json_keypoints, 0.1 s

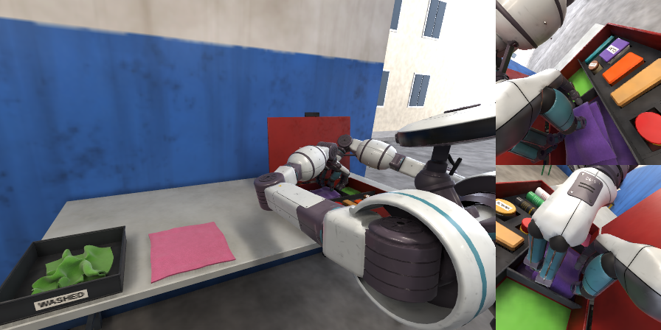R 850 -311 900, 7 2 -100, 0 100 1, 32, tips 21 32 153, 30 85 154, 6 84 155. L 770 -310 900, 19 -1 -98, -1 100 -1, 31, tips 21 -32 153, 30 -84 155, 6 -84 154. Base. Camera -124 621 1361, 88 -39 -28, -40 -91 2
{"right": {"points": [841.7, -312.5, 1019.6, 850.1, -336.9, 899.6, 849.9, -284.4, 900.3], "thumb": [20.8, 31.6, 153.5], "index": [29.9, 84.7, 154.5], "middle": [5.6, 84.2, 154.8]}, "left": {"points": [747.3, -308.8, 1017.4, 770.1, -284.3, 899.3, 770.4, -335.5, 899.8], "thumb": [21.5, -32.2, 152.9], "index": [29.8, -83.5, 154.7], "middle": [5.7, -84.2, 154.3]}, "base": [0.0, 0.0, 0.000]}

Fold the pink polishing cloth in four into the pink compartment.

{"right": {"points": [840.4, -310.6, 1047.6, 848.9, -333.9, 927.6, 848.7, -283.6, 928.3], "thumb": [20.7, 32.2, 153.5], "index": [29.8, 83.2, 154.1], "middle": [5.6, 83.7, 154.9]}, "left": {"points": [743.2, -290.2, 1041.3, 766.1, -266.0, 923.3, 766.4, -316.5, 923.8], "thumb": [21.2, -32.6, 152.9], "index": [29.8, -83.1, 154.7], "middle": [5.7, -83.8, 154.2]}, "base": [0.0, 0.2, 0.000]}
